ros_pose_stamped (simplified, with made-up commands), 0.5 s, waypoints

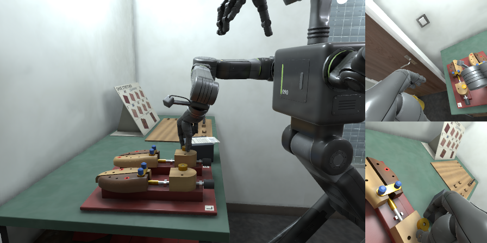R 456 3 103, 0 -1 -100, 21 -98 1, 15, tips 15 26 125, 15 68 126, 7 45 63, -10 43 56, -22 42 51. L 358 226 445, 0 0 -100, -100 -10 0, 96, tips 15 12 123, 21 -106 124, 4 -106 125, -13 -107 122, -28 -104 102. Base. Camera 589 769 361, -15 -96 -22, -99 16 0
right_pose: {position: {x: 0.4564, y: 0.0030, z: 0.1027}, orientation: {x: 0.994, y: 0.108, z: -0.003, w: 0.003}}
right_gripper: {position: 0.0152}
right_thumb: {thumb_x: 0.0155, thumb_y: 0.0263, thumb_z: 0.1247}
right_index: {index_x: 0.0153, index_y: 0.0684, index_z: 0.1255}
right_middle: {middle_x: 0.0066, middle_y: 0.0446, middle_z: 0.0627}
right_ring: {ring_x: -0.0099, ring_y: 0.0428, ring_z: 0.0559}
right_little: {little_x: -0.0219, little_y: 0.0421, little_z: 0.0508}
left_pose: {position: {x: 0.3584, y: 0.2256, z: 0.4449}, orientation: {x: 0.741, y: -0.671, z: 0.000, w: 0.002}}
left_gripper: {position: 0.0960}
left_thumb: {thumb_x: 0.0151, thumb_y: 0.0120, thumb_z: 0.1231}
left_index: {index_x: 0.0211, index_y: -0.1057, index_z: 0.1242}
left_middle: {middle_x: 0.0040, middle_y: -0.1062, middle_z: 0.1253}
left_ring: {ring_x: -0.0125, ring_y: -0.1069, ring_z: 0.1215}
left_little: {little_x: -0.0281, little_y: -0.1044, little_z: 0.1022}
base: {forward: 0.0000, left: 0.0000, turn_left: 0.000}

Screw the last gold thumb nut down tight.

right_pose: {position: {x: 0.4569, y: 0.0028, z: 0.1026}, orientation: {x: 0.801, y: 0.599, z: -0.003, w: 0.002}}
right_gripper: {position: 0.0200}
right_thumb: {thumb_x: 0.0153, thumb_y: 0.0222, thumb_z: 0.1246}
right_index: {index_x: 0.0155, index_y: 0.0706, index_z: 0.1255}
right_middle: {middle_x: 0.0066, middle_y: 0.0431, middle_z: 0.0736}
right_ring: {ring_x: -0.0098, ring_y: 0.0409, ring_z: 0.0638}
right_little: {little_x: -0.0218, little_y: 0.0402, little_z: 0.0566}
left_pose: {position: {x: 0.3581, y: 0.2251, z: 0.4449}, orientation: {x: 0.741, y: -0.671, z: 0.000, w: 0.002}}
